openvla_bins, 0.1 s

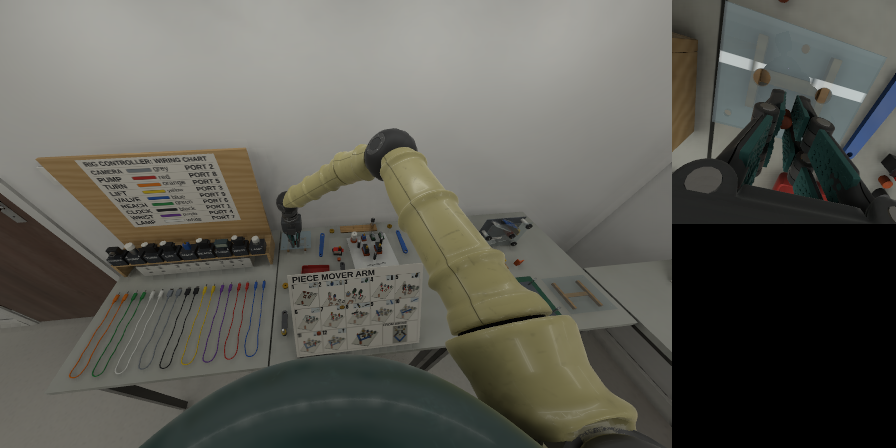R -187 79 1031, 0 71 71, 100 -7 6, 10. Base. Head -5 45. Camera 845, 0 -71 -71

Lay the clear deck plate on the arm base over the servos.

130 122 122 128 128 128 0 128 128 128 128 128
